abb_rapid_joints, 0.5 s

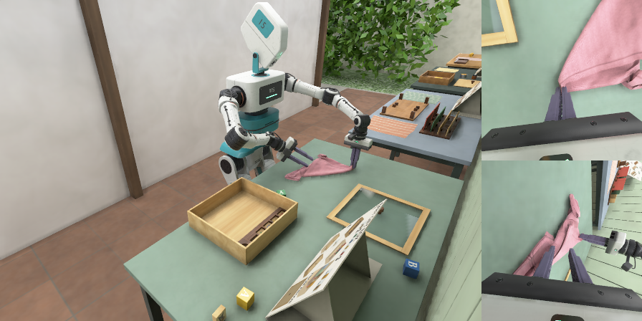R joints 73 40 -119 131 -12 -57 3, 415 -12 55, 66 54 -53, 41 33 85, 36. L joints 79 16 -88 52 82 -83 -53, 600 152 27, 0 0 -100, -100 -2 0, 3. Torso joints 359. Base. Camera 1051 -1226 801, -60 64 -48, 74 67 -3
T_ROB_R: MoveAbsJ [73.1,40.2,-119.4,131.2,-12.2,-56.6,3.2], vmax, fine, tool0;
T_ROB_R: g_MoveTo 35.6;
T_ROB_L: MoveAbsJ [79.1,16.3,-88.0,51.6,82.5,-82.9,-53.2], vmax, fine, tool0;
T_ROB_L: g_MoveTo 3.1;
Set_torso [359.3];
Set_base [0.0,0.0,0.0];

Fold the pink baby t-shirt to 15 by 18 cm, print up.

T_ROB_R: MoveAbsJ [74.5,37.4,-119.1,127.4,-10.3,-54.7,4.4], vmax, fine, tool0;
T_ROB_L: MoveAbsJ [79.0,16.3,-88.0,51.6,82.5,-82.8,-53.3], vmax, fine, tool0;
T_ROB_L: g_MoveTo 1.3;
